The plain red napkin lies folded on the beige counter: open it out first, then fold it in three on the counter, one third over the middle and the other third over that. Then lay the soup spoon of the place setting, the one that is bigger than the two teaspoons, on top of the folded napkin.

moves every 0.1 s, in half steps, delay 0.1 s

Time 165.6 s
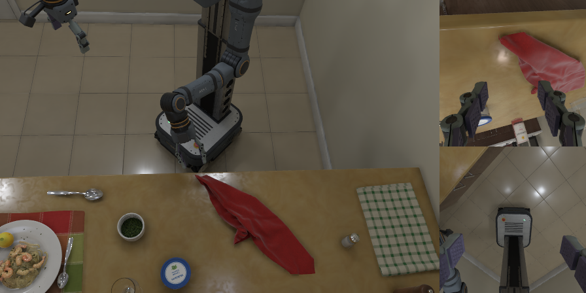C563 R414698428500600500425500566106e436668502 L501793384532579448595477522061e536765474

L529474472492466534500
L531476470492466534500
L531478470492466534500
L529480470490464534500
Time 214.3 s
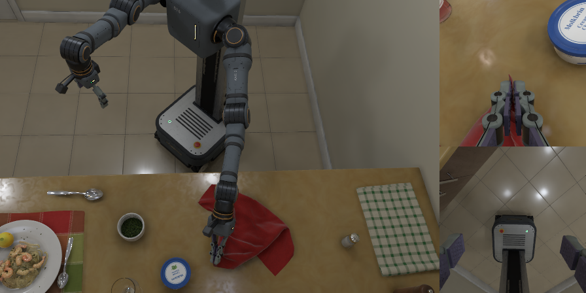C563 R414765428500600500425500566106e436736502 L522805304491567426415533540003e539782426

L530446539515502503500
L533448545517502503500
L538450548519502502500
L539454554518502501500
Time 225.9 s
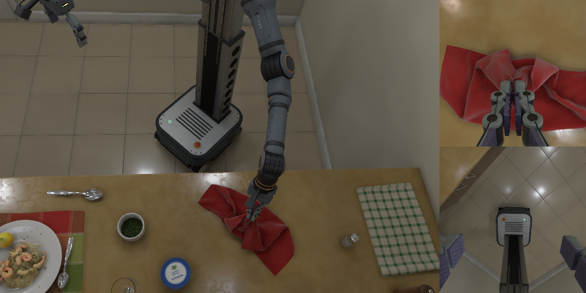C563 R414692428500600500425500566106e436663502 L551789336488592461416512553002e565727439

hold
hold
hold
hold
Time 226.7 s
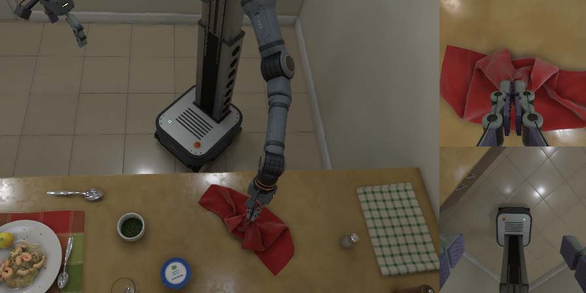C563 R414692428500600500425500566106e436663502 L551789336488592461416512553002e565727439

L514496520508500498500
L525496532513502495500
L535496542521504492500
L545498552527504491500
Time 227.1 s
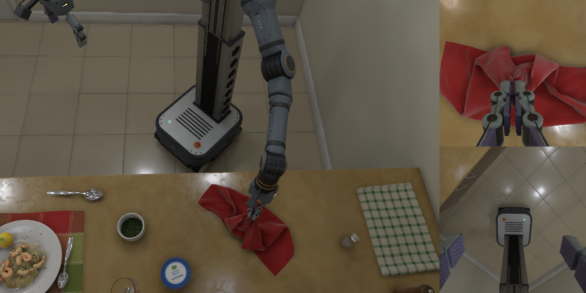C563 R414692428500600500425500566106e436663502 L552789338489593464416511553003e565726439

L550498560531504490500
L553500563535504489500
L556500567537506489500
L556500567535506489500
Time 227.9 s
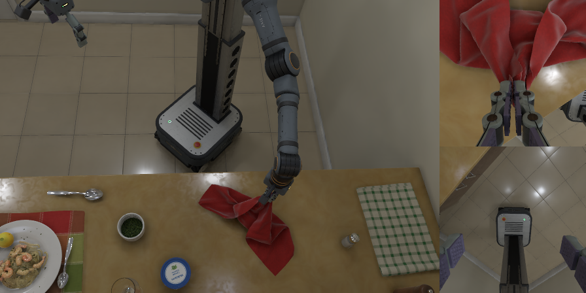C563 R414692428500600500425500566106e436663502 L567790354499600495420502559003e568723438

L553520565517502493500
R502498510 L551526565517502493500
L551530565517504491500
L551530563515504493500
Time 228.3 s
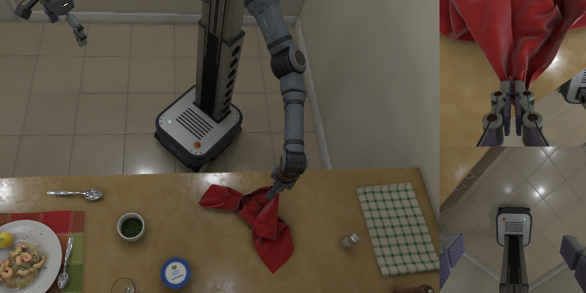C563 R414692428500600500425500566106e436663502 L575794363503600504420500561002e573723441

L549532562511504494500
L548532560506504497500
L548534560502504500500
L548536558498506502500
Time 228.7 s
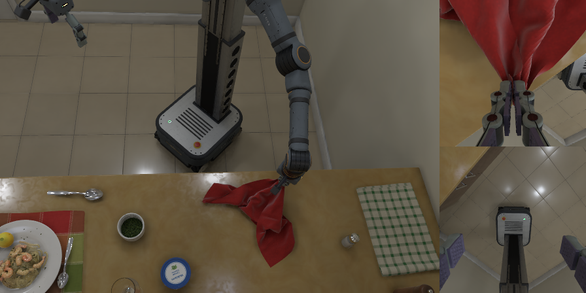C563 R414692428500600500425500566106e436662502 L583799371506599511422498562003e578722445

L546538558497506505500
L540536551
L533532547496504503500
L526526538496504503500
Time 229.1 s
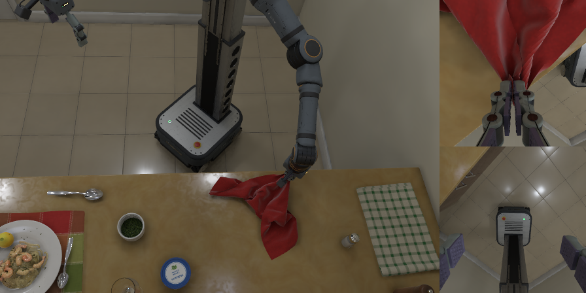C563 R414692428500600500425500566106e436662502 L590805379506599509424498565002e586719450

L520520529
L512512522
hold
hold
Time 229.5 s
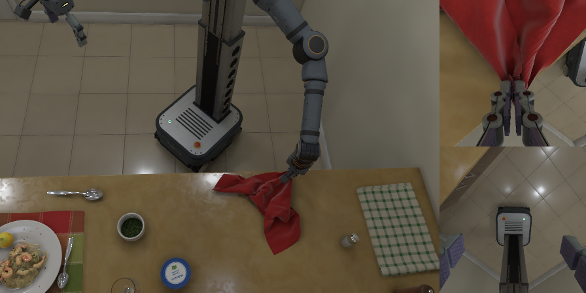C563 R414692428500600500425500566106e436662502 L593809383505600508425498566003e590717453

L501496506
hold
hold
hold
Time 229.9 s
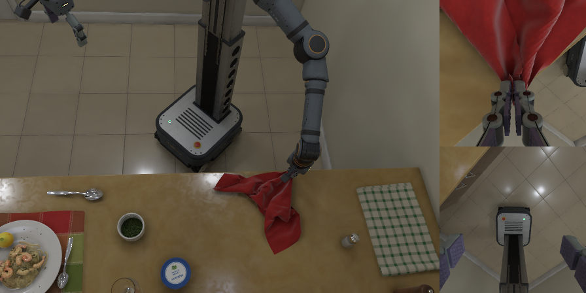C563 R414692428500600500425500566106e436662502 L594810384504600508425498566002e590717453

hold
hold
hold
hold
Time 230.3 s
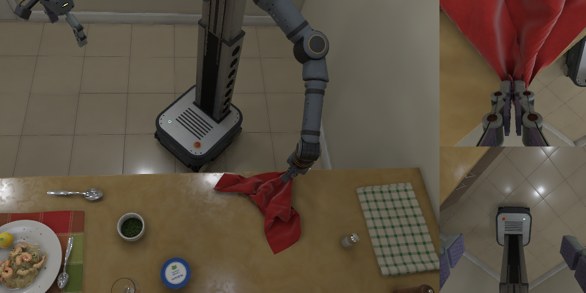C563 R414692428500600500425500566106e436662502 L594810384504600508425498566003e590717453

hold
hold
hold
hold
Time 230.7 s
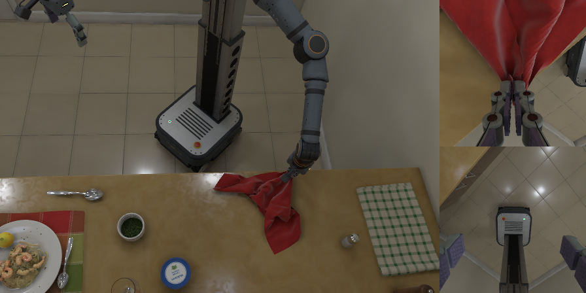C563 R414692428500600500425500566106e436662502 L594810384504600508425498566002e590717453

hold
hold
hold
hold
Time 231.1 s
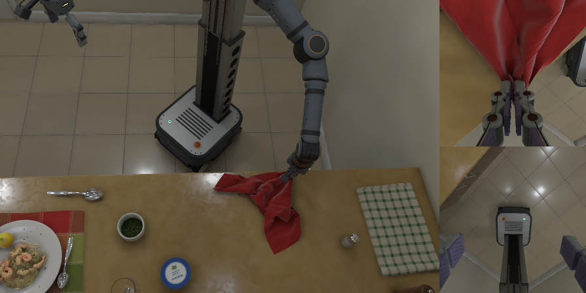C563 R414692428500600500425500566106e436662502 L594810384504600508425498566003e590717453

hold
hold
hold
hold
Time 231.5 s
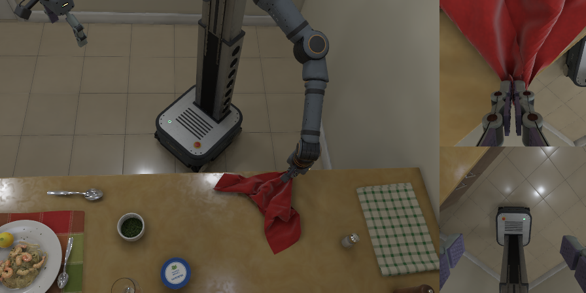C563 R414692428500600500425500566106e436662502 L594810384504600508425498566002e590717453

hold
hold
hold
hold
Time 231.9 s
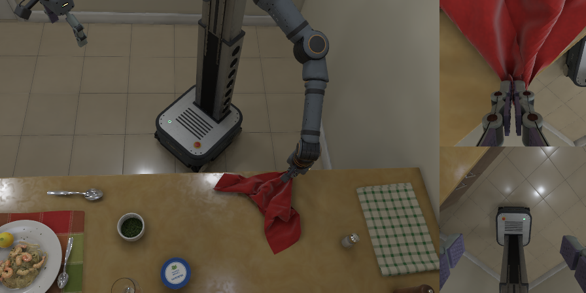C563 R414692428500600500425500566106e436662502 L594810384504600508425498566003e590717453

hold
hold
hold
hold
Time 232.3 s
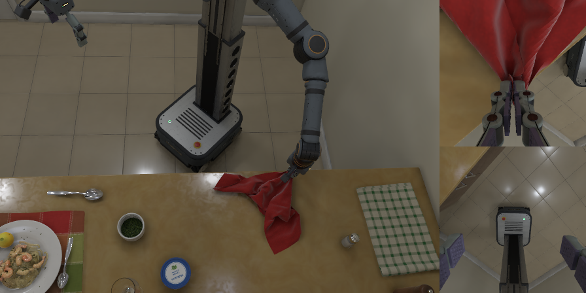C563 R414692428500600500425500566106e436662502 L594810384504600508425498566002e590717453

hold
hold
hold
hold
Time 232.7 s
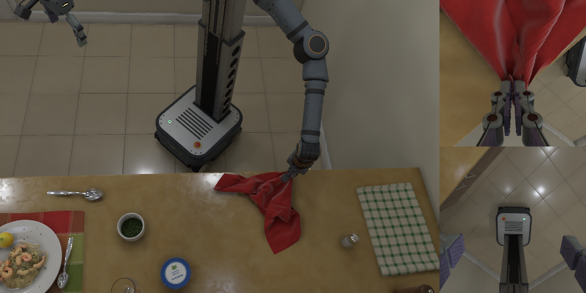C563 R414692428500600500425500566106e436662502 L594810384504600508425498566003e590717453

hold
hold
hold
hold
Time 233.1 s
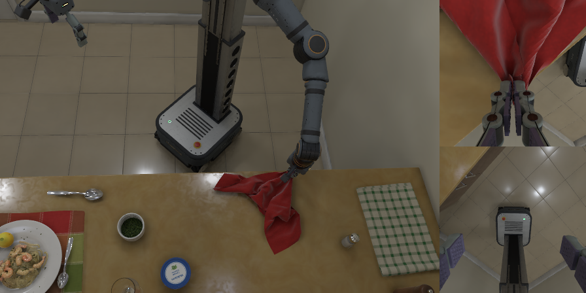C563 R414692428500600500425500566106e436662502 L594810384504600508425498566002e590717453

hold
hold
hold
hold
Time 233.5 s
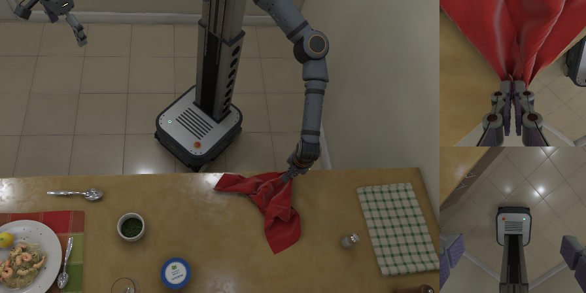C563 R414692428500600500425500566106e436662502 L594810384504600508425498566002e590717453

hold
hold
hold
hold
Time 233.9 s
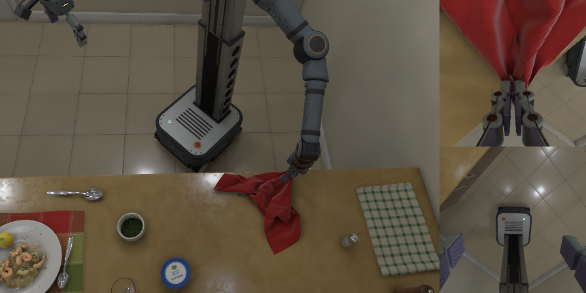C563 R414692428500600500425500566106e436662502 L594810384504600508425498566003e590717453

hold
hold
hold
hold
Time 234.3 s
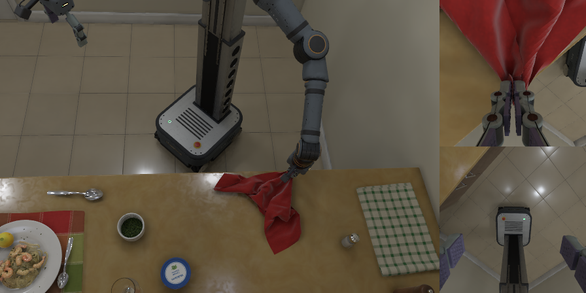C563 R414692428500600500425500566106e436662502 L594810384504600508425498566002e590717453

hold
hold
hold
hold
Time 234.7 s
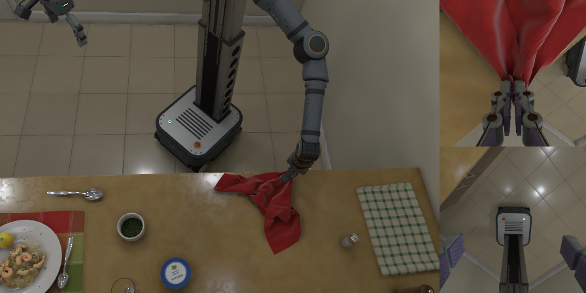C563 R414692428500600500425500566106e436662502 L594810384504600508425498566003e590717453

hold
hold
hold
hold
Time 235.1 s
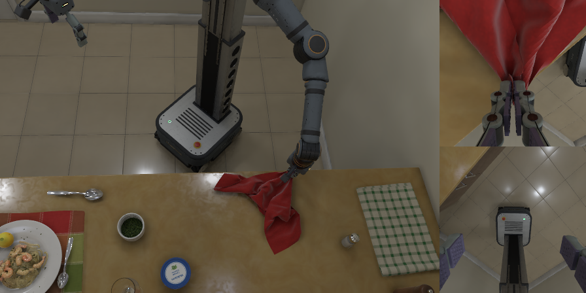C563 R414692428500600500425500566106e436662502 L594810384504600508425498566002e590717453

hold
hold
L494488499498500502500
L488480492497500505500
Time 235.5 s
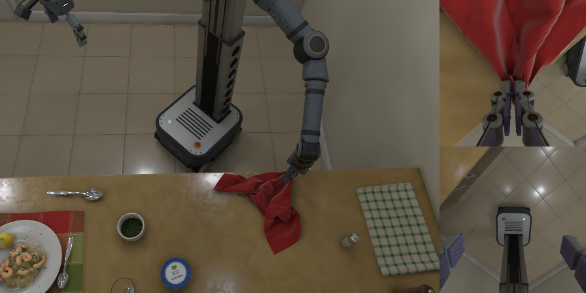C563 R414692428500600500425500566106e436662502 L594810384504600508425498566003e590717453

L478466482493500507500
L470454473492500510500
L463440464488500512500
L457428455487500515500
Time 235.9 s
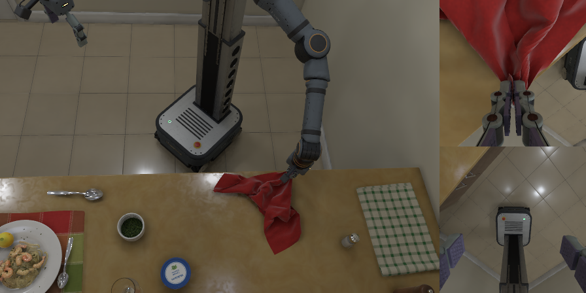C563 R414692428500600500425500566106e436662502 L591807381502600506425497566002e590714452

L454422454487500515500
L454420452487500515500
L456418451487500509500
L458418453489500504500
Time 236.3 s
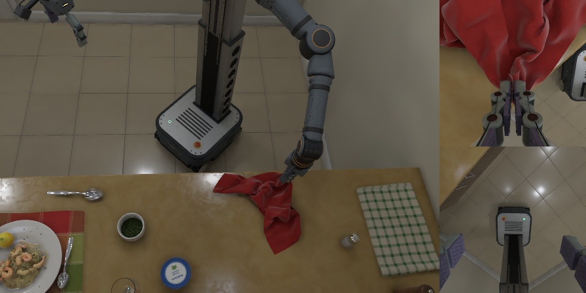C563 R414692428500600500425500566106e436662502 L585796373495600499425496566003e591707449

L458416453488500500500
L459414455487500498500
L459414457487498496500
L461412459487498496500
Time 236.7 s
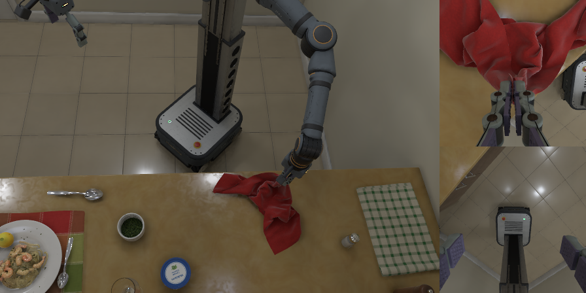C563 R414692428500600500425500566106e436662502 L578785365493600493425499566002e590702447

L462414461489498496500
L464412460489500496500
L466412462487500498500
L467412464485500499500
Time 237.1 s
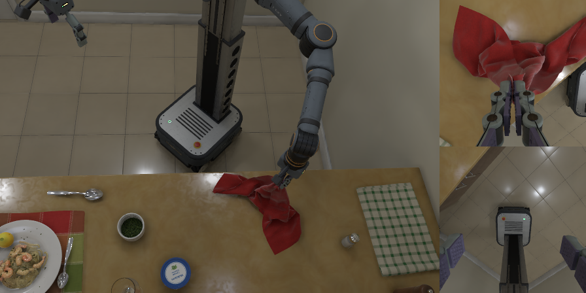C563 R414692428500600500425500566106e436662502 L573772358495599487425505566003e589701445

L469410465484500499500
L469408467482500501500
L471404467480500502500
L472402469480500504500
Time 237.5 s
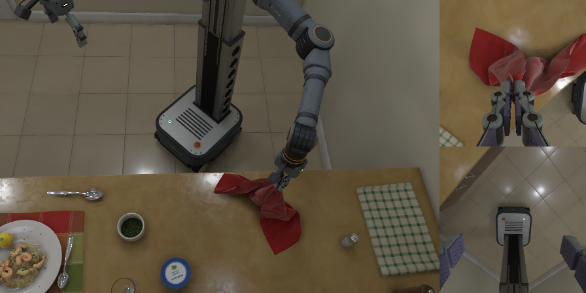C563 R414692428500600500425500566106e436662502 L568759351496598480425510565002e587701443

L472402469480500504500
L472402471480500504500
L472402471480500504500
L472402471480500504500
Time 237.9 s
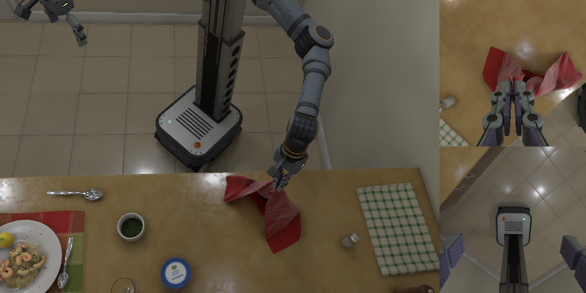C563 R414692428500600500425500566106e436662502 L563745346494595471425515564003e586700442

L472402471480500504500
L472402473480500504500
L472398473480500504500
L473394475480500504500
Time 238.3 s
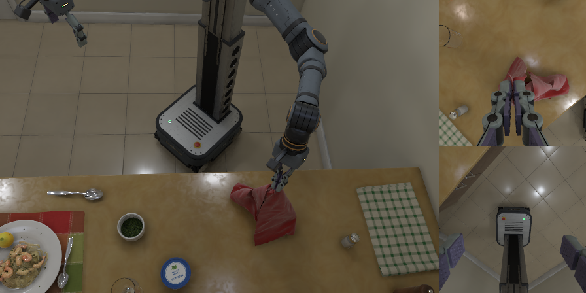C563 R414692428500600500425500566106e436662502 L559730340492592462424520562002e581702439

L473388477480500504500
L473384477480500504500
L473382477480500504500
L473384477480500504500
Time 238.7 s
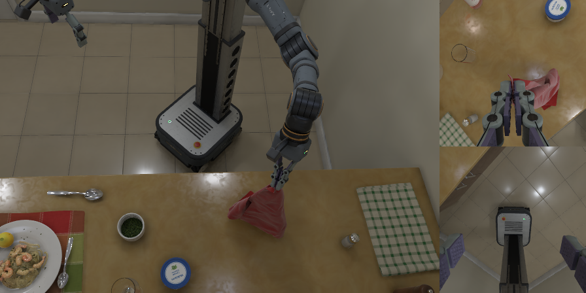C563 R414692428500600500425500566106e436662502 L555714336490588453424524560003e574702434

L471392475478500504500
L468400474478498504500
L466416470478498502500
L463432466478500502500
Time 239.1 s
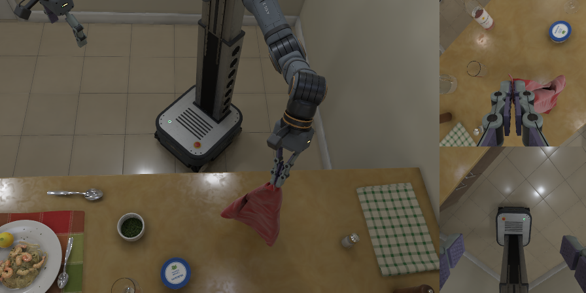C563 R414692428500600500425500566106e436662502 L551698331488582444423528558002e564699429

L458448461478500502500
L455460458476500505500
L448468451474500505500
L443474446473500505500
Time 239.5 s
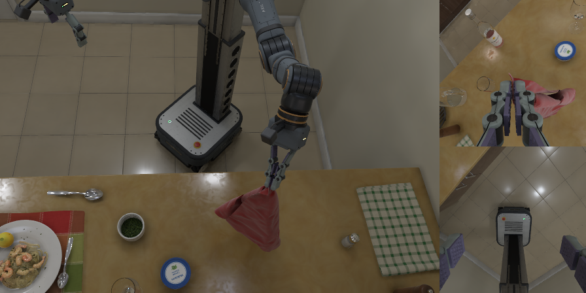C563 R414692428500600500425500566106e436662502 L545689325487576436423532554003e556696426

L435476439473500505500
L430478434473498505500
L423480427473498505500
L420482426473498505500
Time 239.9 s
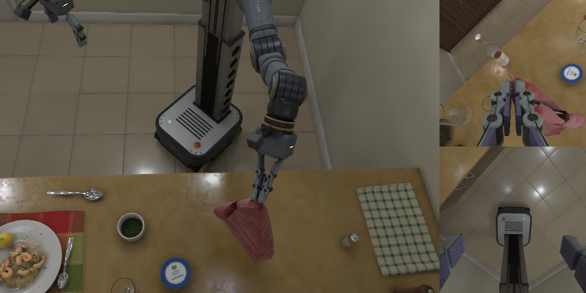C563 R414692428500600500425500566106e436662502 L536686316485566427422537550003e548695424

L421486428474500505500
L428488434476500505500
L439490449480500502500
L454492462484500501500
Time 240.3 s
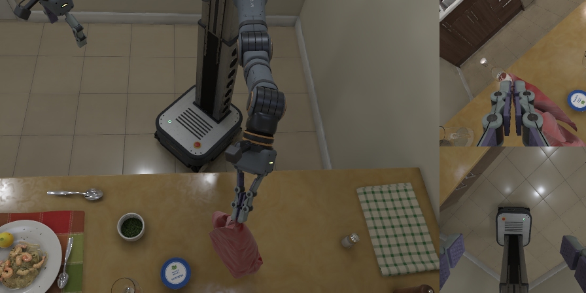C563 R413692428500600500425500566106e436662502 L525684304483557419420540545003e538688423

L470496479
hold
L493498503496500501500
hold
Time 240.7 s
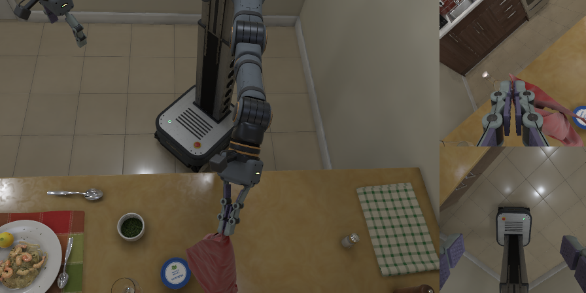C563 R413692428500600500425500566106e436662502 L519683298483551416420543542003e533680424

hold
R502502512
hold
hold
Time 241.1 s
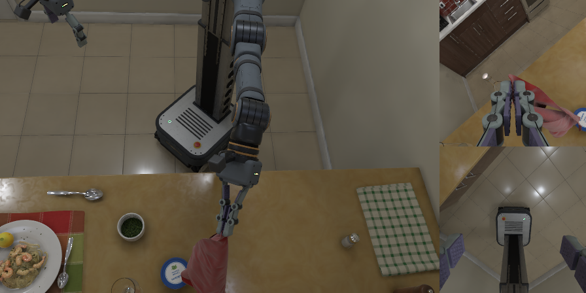C563 R414692428500600500425500566106e436662502 L518683297483551415420543542003e533680424

hold
hold
hold
hold
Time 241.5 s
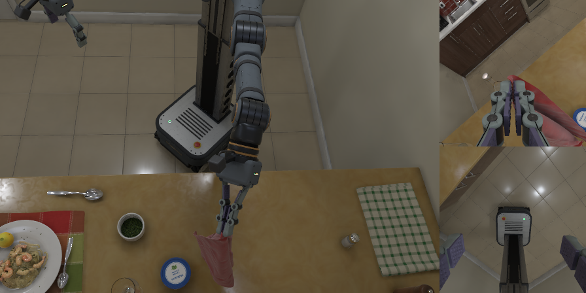C563 R414692428500600501425500566106e436662502 L518683297483550415420543542002e533680424

hold
hold
hold
hold
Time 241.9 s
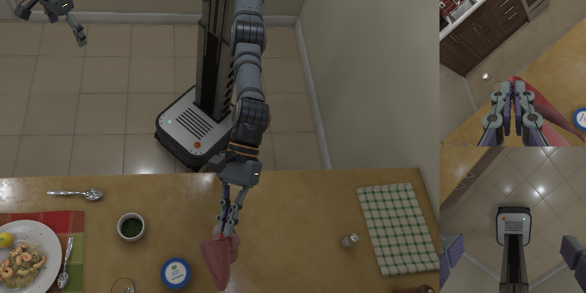C563 R414692428500600501425500566106e436662502 L518683297483551415420543542003e533680424

hold
hold
hold
hold
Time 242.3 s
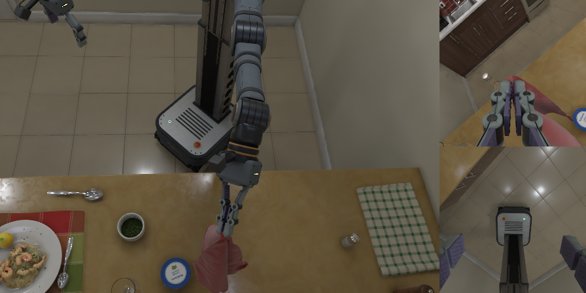C563 R414692428500600501425500566106e436662502 L518683297483550415420543542002e533680424

hold
hold
hold
hold
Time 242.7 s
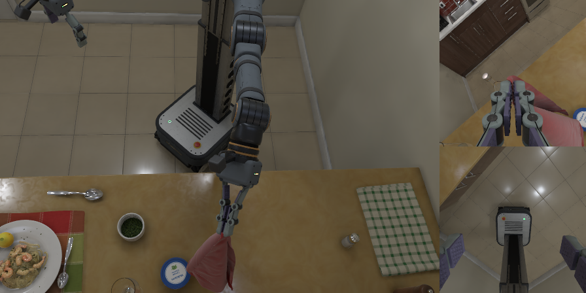C563 R414692428500600501425500566106e436662502 L518683297483550415420543542003e533680424

hold
hold
hold
hold
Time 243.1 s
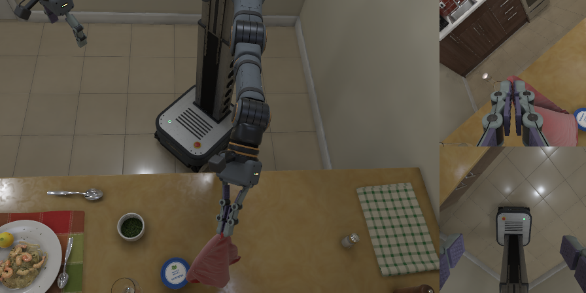C563 R414692428500600501425500566106e436662502 L518683297483550415420543542002e533680424

hold
hold
hold
hold
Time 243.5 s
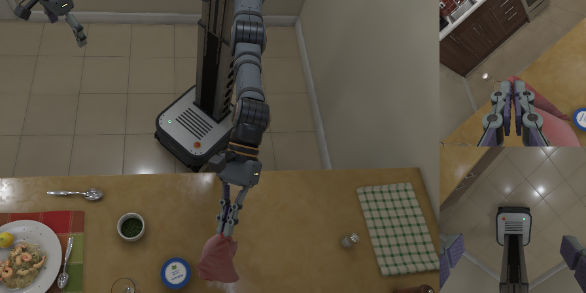C563 R414692428500600501425500566106e436662502 L518683297483550415420543542002e533680424

hold
hold
hold
hold
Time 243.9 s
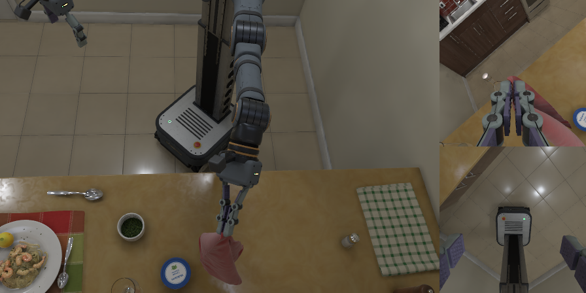C563 R414692428500600501425500566106e436662502 L518683297483550415420543542003e533680424

hold
hold
hold
hold
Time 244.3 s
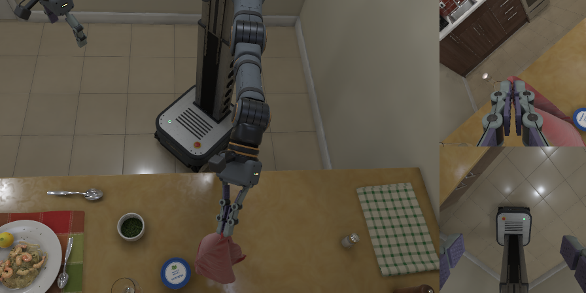C563 R414692428500600501425500566106e436662502 L518683297483551415420543542002e533680424

hold
hold
hold
hold
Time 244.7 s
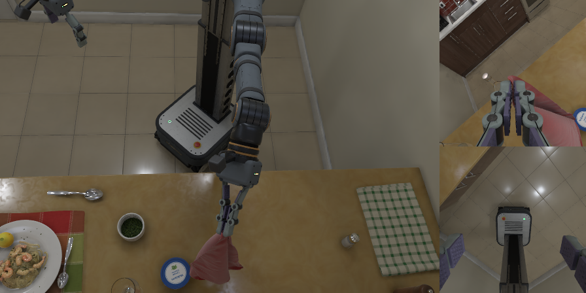C563 R414692428500600501425500566106e436662502 L518683297483551415420543542003e533680424

hold
hold
hold
hold
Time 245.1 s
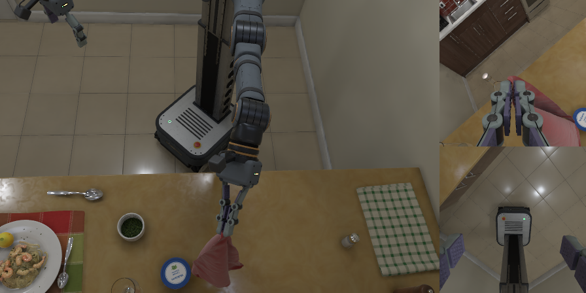C563 R414692428500600501425500566106e436662502 L518683297483551415420543542002e533680424

hold
hold
hold
hold
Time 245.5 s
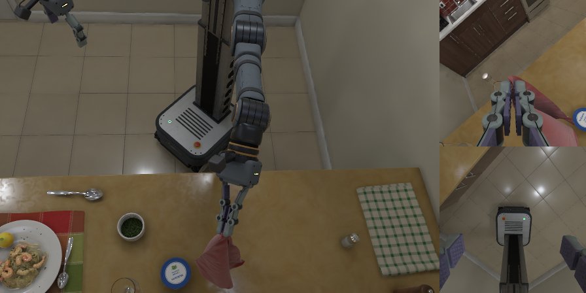C563 R414692428500600501425500566106e436662502 L518683297483551415420543542003e533680424

hold
hold
hold
hold
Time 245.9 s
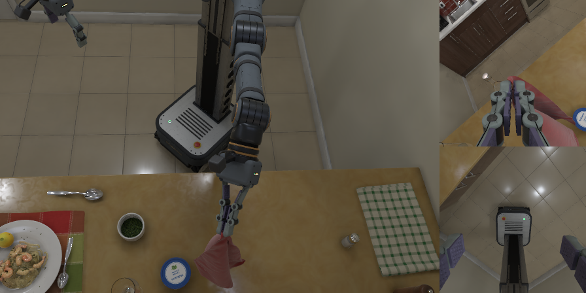C563 R414692428500600501425500566106e436662502 L518683297483551415420543542002e533680424

hold
hold
hold
hold
